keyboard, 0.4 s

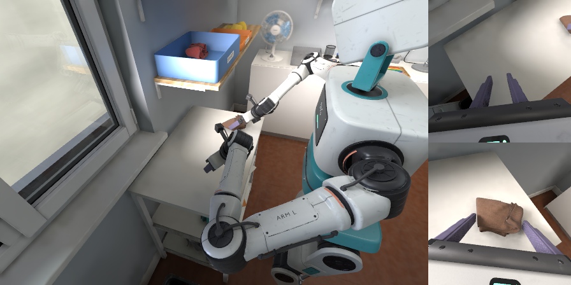R 132 732 997, -40 76 51, 79 0 62, 128. L -26 636 574, -36 85 39, 73 0 68, 40. Base. Camera 1545, -2 66 75, 100 2 0

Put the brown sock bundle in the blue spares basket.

R> a19 f12 w22
